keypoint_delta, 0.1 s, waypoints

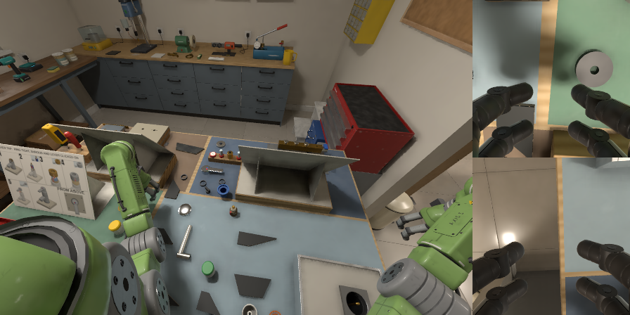R 586 592 209, 0 100 0, -98 0 19, 44, tips 18 -30 146, 18 30 147, -18 30 147, -18 -30 147. L -381 661 397, 0 100 1, -99 0 11, 32, tips 18 24 147, 18 -24 147, -18 -24 147, -18 24 146. Base. Head 11 47. Camera 763, 0 73 68, 100 0 0

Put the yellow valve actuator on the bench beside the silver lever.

R500500500504500499496500501i500500500m500500500r500500500 L441499446495500485504500510t500500500i500500500m500499500r500501500 B501500500
